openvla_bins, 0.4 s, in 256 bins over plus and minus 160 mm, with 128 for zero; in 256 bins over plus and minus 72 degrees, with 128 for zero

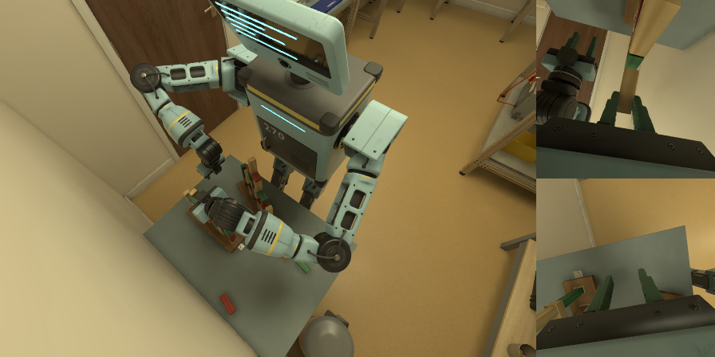R -243 -25 1057, -16 34 92, 64 -68 36, 44. L -244 59 826, -65 -22 73, -64 68 -37, 24. Base. Camera 1009, -3 -50 -87

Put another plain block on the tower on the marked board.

128 128 128 128 128 128 102 125 131 138 128 128 128 35 128 128 128
